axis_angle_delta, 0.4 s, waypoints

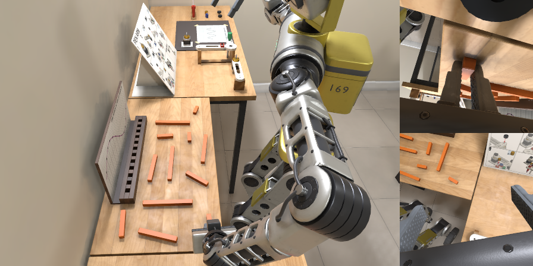R 335 -279 377, 41 41 -82, 71 -70 1, 110. L 187 389 17, 27 -65 -71, 92 39 0, 13. Base. Camera 101 781 769, 21 -69 -69, -96 -29 0

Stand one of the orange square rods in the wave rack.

left position: 0.1 -0.3 1.9; gripper: 0.0
base: 0.0 0.0 0.0
